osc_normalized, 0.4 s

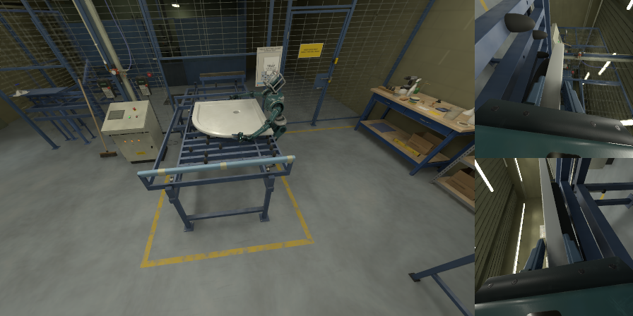R 651 -535 960, 85 51 -11, 1 -21 -98, 36. L 656 526 972, 85 -52 -10, -2 -22 98, 35. Base. Camera 760 2049 2012, -7 -74 -67, -99 12 -3

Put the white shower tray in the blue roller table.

[-0.002, 0.001, -0.061, 0.000, 0.000, 0.000, 1.00, 0.000, 0.001, -0.061, 0.000, 0.000, 0.000, 1.00, 0.000, 0.000, 0.000]
